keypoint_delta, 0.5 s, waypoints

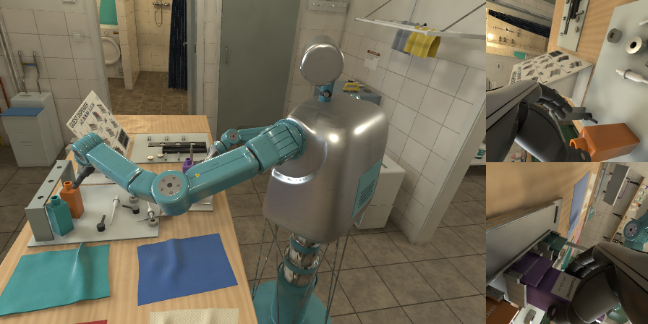R -160 657 1038, -87 49 -9, 11 -1 -99, 41, tips 15 19 124, 21 74 125, 4 75 125. L -487 579 831, -54 84 -3, 7 1 -100, 61, tips 15 -9 125, 24 -86 126, 7 -85 125. Base. Camera 740, 4 49 87, 100 -8 0

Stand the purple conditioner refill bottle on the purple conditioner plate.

R500501500499500512501500488t500493500i500508500m500508500 L500500500500500495499500504t500500500i500500500m500500500 B500500500
